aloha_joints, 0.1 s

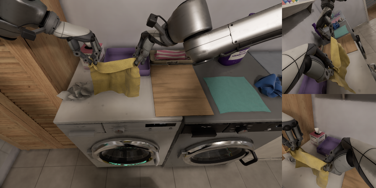R joints 108 60 -104 132 48 -37 121, 561 16 252, -10 49 -87, 98 19 -1, 0, tips 17 42 135, 26 53 135, 6 53 136, -11 51 132. L joints 130 74 -146 113 -4 27 99, 560 184 249, 3 -9 -100, -36 93 -10, 0, tips 18 -46 132, 25 -60 135, 7 -59 135, -11 -55 131. Torso joints 706. Base. Head 0 49. Camera 134 1 552, 66 0 -75, 0 -100 0
[2.266, 1.284, -2.549, 1.970, -0.066, 0.468, 1.725, 0.00, 0.018, -0.046, 0.132, 0.025, -0.060, 0.135, 0.007, -0.059, 0.135, -0.011, -0.055, 0.131, 1.883, 1.049, -1.819, 2.298, 0.835, -0.647, 2.107, 0.00, 0.017, 0.042, 0.135, 0.026, 0.053, 0.135, 0.006, 0.053, 0.136, -0.011, 0.051, 0.132, 0.706, 0.000, 0.000, 0.000, 0.000, 0.851]

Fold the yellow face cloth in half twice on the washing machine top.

[2.266, 1.285, -2.549, 1.970, -0.066, 0.469, 1.725, 0.00, 0.019, -0.060, 0.126, 0.023, -0.049, 0.131, 0.006, -0.055, 0.133, -0.011, -0.055, 0.131, 1.884, 1.048, -1.819, 2.298, 0.835, -0.647, 2.107, 0.00, 0.021, 0.075, 0.121, 0.021, 0.036, 0.127, 0.006, 0.043, 0.131, -0.011, 0.052, 0.132, 0.706, 0.000, 0.000, 0.000, 0.001, 0.852]
